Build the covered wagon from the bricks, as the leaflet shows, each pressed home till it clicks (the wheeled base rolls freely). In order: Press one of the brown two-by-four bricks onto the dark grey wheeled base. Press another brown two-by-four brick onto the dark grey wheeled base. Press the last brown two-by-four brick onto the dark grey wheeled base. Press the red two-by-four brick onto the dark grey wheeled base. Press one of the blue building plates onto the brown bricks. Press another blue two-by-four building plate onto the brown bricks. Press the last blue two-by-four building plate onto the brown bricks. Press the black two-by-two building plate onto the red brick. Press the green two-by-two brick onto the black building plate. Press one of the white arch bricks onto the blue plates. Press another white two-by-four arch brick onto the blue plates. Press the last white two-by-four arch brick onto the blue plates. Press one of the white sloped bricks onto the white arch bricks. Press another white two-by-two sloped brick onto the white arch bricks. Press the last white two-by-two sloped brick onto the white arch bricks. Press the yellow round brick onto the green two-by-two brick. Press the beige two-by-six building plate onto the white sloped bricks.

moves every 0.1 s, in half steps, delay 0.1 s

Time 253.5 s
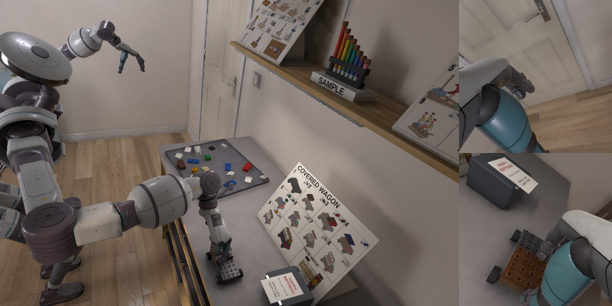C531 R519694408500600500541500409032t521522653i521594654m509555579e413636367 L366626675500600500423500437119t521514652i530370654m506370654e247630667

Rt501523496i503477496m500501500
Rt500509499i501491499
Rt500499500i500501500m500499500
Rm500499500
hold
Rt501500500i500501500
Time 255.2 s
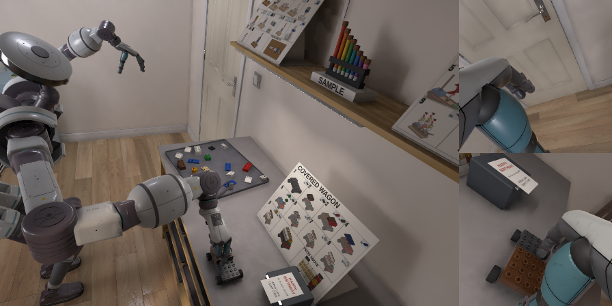C531 R519694408500600500541500409049t521511653i521605654m509554593e413636367 L366627675500600500423500437119t521514652i530370654m506370654e247630667

R500490500
R498484501
R499482503
R499480503
R500482500t500501500i500498500
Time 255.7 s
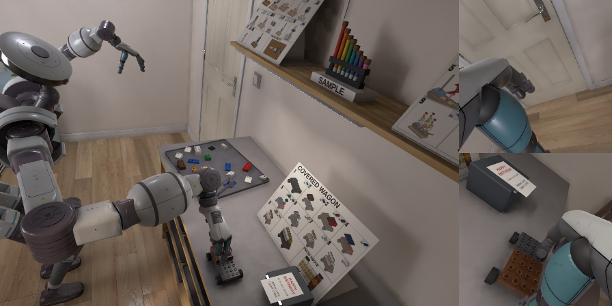C531 R519691408500600500541500409049t521511653i521605654m509554593e413636367 L366627675500600500423500437119t521514652i530370654m506370654e247630667

R502490499t500505500i500495500
R503496497i500495500
R502500495t500504500i500495500
R502500495t500504500i500495500
Rt500504500i500495500
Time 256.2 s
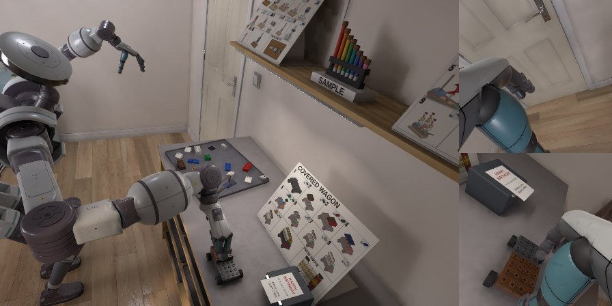C531 R519688408500600500541500409042t521515653i521600654m509554593e413636367 L366627675500600500423500437119t521514652i530370654m506370654e247630667

Rt500504500i500495500
Rt500504500i500495500
Rt500504500i501495500
Rt500504500i500495500
Rt500504500i500496500
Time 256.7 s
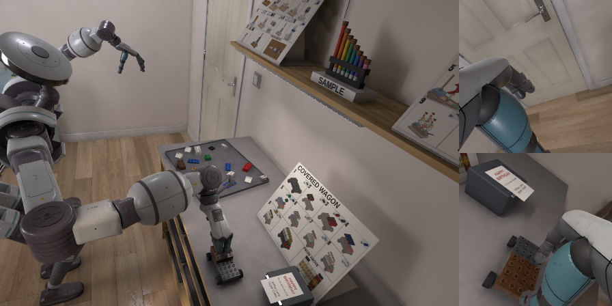C531 R519688408500600500541500409032t521521653i522592655m509554593e413636367 L366627675500600500423500437119t521514652i530370654m506370654e247630667

Rt500504500i500496500
Rt500505500i500495500
Rt500505500
Rt500505500i500495500
Rt500505500i500495500
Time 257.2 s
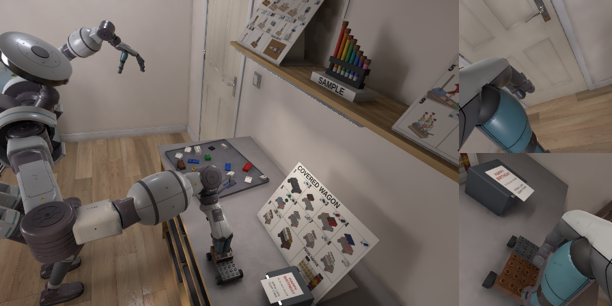C531 R519688408500600500541500409022t521527653i522585655m509554593e413636367 L366627675500600500423500437119t521514652i530370654m506370654e247630667

Rt500505500i501495500
Rt500505500i501495500
Rt500505500i501495500
Rt500505500i500495500
Rt500505500i500495500
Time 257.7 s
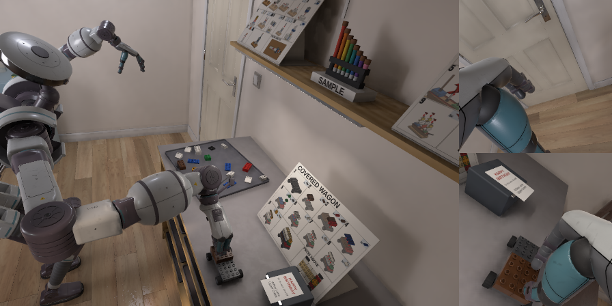C531 R519688408500600500541500409011t521535654i524577655m509554593e413636367 L366627675500600500423500437119t521514652i530370654m506370654e247630667

Rt500506500i500495500
Rt500506500i501495500
Rt500506500i501495500
Rt500506500i501495500
Rt500506500i501495500
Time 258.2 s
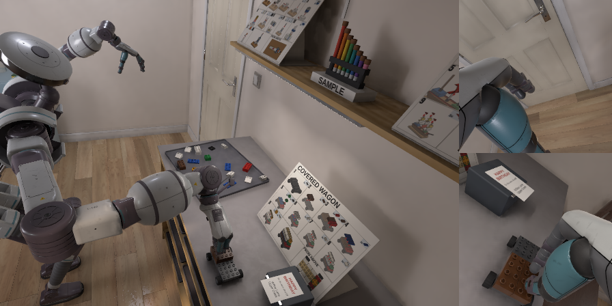C531 R519688408500600500541500409000t522543654i525570655m509554593e413636367 L366627675500600500423500437119t521514652i530370654m506370654e247630667

Rt500506500i500496500
Rt500503499i500497499
Rt501512496i502487496m500500498
Rt502519493i504481493m500499496
Rt503529488i505471487
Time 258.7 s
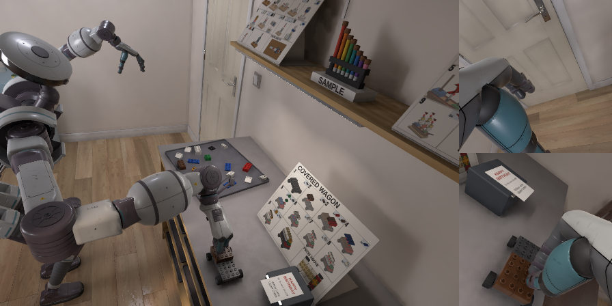C531 R519688408500600500541500409000t522549653i525565655m509554592e413636367 L366627675500600500423500437119t521514652i530370654m506370654e247630667

Rt502523491i502477490m500500496
Rt501518493i500482492m500500496
R500504500t502517494i501484493m500500496
R500510500t503524491i503477490m500500496
R500514500t504528488i505472487m500500496
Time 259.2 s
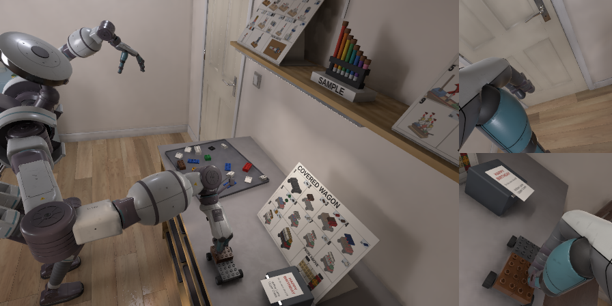C531 R519689408500600500541500409000t520551653i525564655m509554586e413636367 L366627675500600500423500437119t521514652i530370654m506370654e247630667

R500514500t504527488i504472487m500500496
R500518500t504523490i503476489m500501497
R499524498501500502500t504524490
R499528498t505526489i504474488m500502499
R499530496t505528488i505474488m500501499
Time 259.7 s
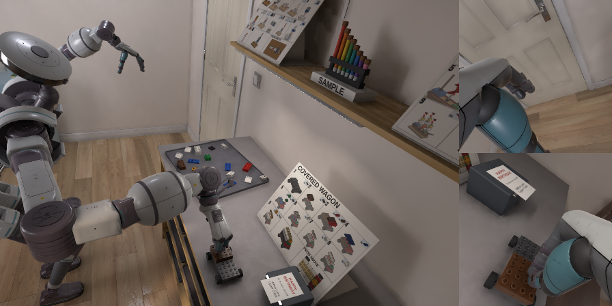C531 R519690408501600500541499409000t519551653i525563655m509555580e413636367 L366627675500600500423500437119t521514652i530370654m506370654e247630667

R500534496m500501499
R500534496t505527489i504475488
R500536496t505524491i504479491
Ri504478490
R500538496t505523491i504479491
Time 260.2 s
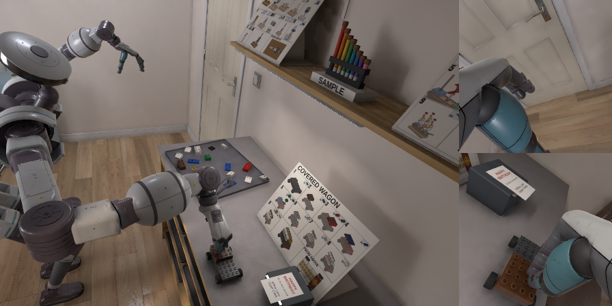C531 R519690408502600500541499409000t519550653i526562654m509556579e413636366 L366627675500600500423500437119t521514652i530370654m506370654e247630667

Rt505521492i504481492m500499501
hold
Rt504518494i503485494m500499502
Ri503484494m500500502
hold
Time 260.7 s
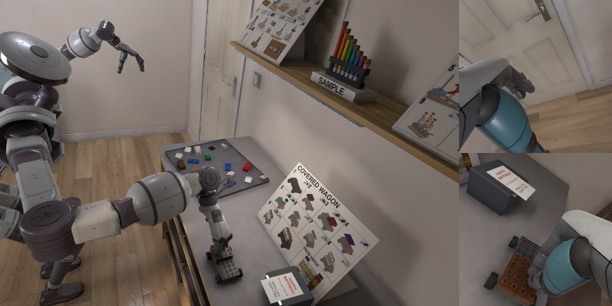C531 R519690408502600500541499409000t519550653i525562654m509555580e413636367 L365627675500600500423500437119t521514652i530370654m506370654e247630667

Rt503510497i501493497m500500501
Rt502501500i499502500m500499505
R500538496t505528489i505471487m500499506
Rt502500500i499500500m500500506
Rt505526490i505472488m500500502
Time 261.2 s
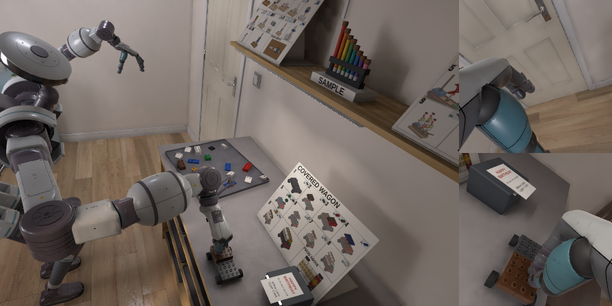C531 R519690408501600501541500409000t519552653i525564655m509554586e413636367 L366627675500600500423500437119t521514652i530370654m506370654e247630667

Rt505522492i505476490m500500497
Rt505521492
Rt505522492i505473489m500500496
Rt505523491i505472488m500500497
Rt505524490i505471487m500500497
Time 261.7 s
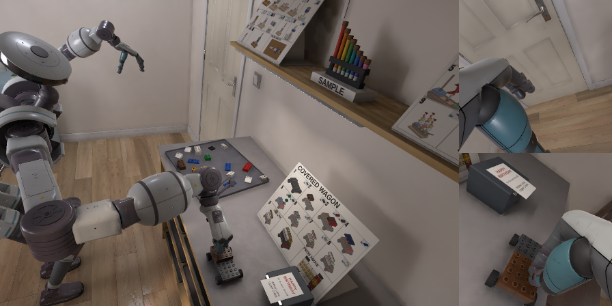C531 R519690408501600501540501408000t519553652i525566655m509554585e413636367 L366627675500600500423500437119t521514652i530370654m506370654e247630667

Rt505524490i505470487m500501497
Rt505525489i505469486
Rt505526489i505468486m500501498
R506506498500500500500i505468485
R503512497m500501498
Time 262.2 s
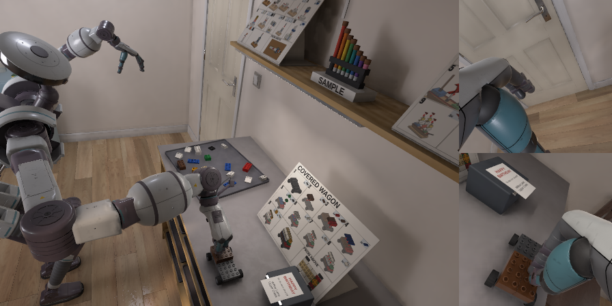C531 R519690408501600501540500408000t519554652i525566656m509555580e413636367 L366627675500600500423500437119t521514652i530370654m506370654e247630667

R499522496498498501500t503499501i499500500m499500500
R493512498t504500500i500499500m500499505
R493498498t504503499i500497499m500498508
R497478497t503509497i501491497m500499507
R497456499t504520493i503480492m500500502
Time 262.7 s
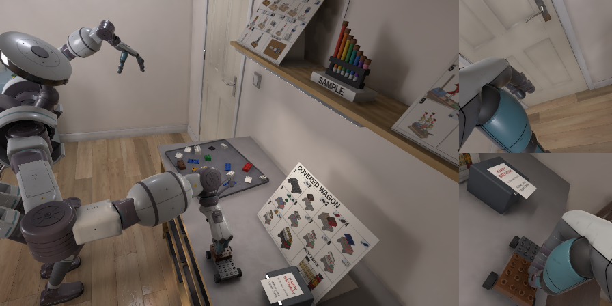C531 R519690408500600500541500409000t519551653i525565655m509554584e413636367 L366627675500600500423500437119t521514652i530370654m506370654e247630667

R496444518t505521492i504478491m500501498
R495448544t505519493i503480492m500500497
R494466570t505517494i503481493m500500497
R489486587t506518494
R487500598t506514495i503485494m500501500e544492537
